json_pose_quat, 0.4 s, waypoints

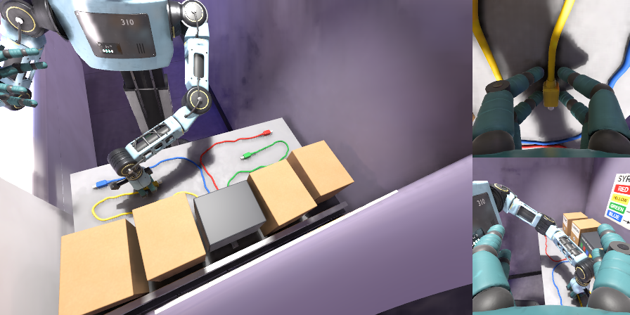R 353 -167 1307, -4 100 -7, 100 4 -2, 112, tips 19 -66 131, 19 66 131, -19 66 131, -19 -66 131. L 467 -1 869, -4 13 -99, -95 -32 0, 16, tips 19 15 131, 19 -17 131, -19 -18 132, -19 18 131. Base. Camera 845 166 1689, -48 22 -85, 21 97 13
{"right": {"position": [0.353, -0.167, 1.307], "rotation": [0.495, -0.512, -0.522, -0.469], "gripper": 0.112, "thumb": [0.019, -0.066, 0.131], "index": [0.019, 0.066, 0.131], "middle": [-0.019, 0.066, 0.131], "ring": [-0.019, -0.066, 0.131]}, "left": {"position": [0.467, -0.001, 0.869], "rotation": [0.039, -0.811, 0.581, 0.053], "gripper": 0.016, "thumb": [0.019, 0.015, 0.131], "index": [0.019, -0.017, 0.131], "middle": [-0.019, -0.018, 0.132], "ring": [-0.019, 0.018, 0.131]}, "base": [0.000, 0.000, 0.000]}

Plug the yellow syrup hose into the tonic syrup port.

{"right": {"position": [0.353, -0.166, 1.307], "rotation": [0.495, -0.512, -0.523, -0.469]}, "left": {"gripper": 0.000, "thumb": [0.019, 0.007, 0.131], "index": [0.019, -0.009, 0.131], "middle": [-0.019, -0.017, 0.131], "ring": [-0.019, 0.018, 0.130]}}
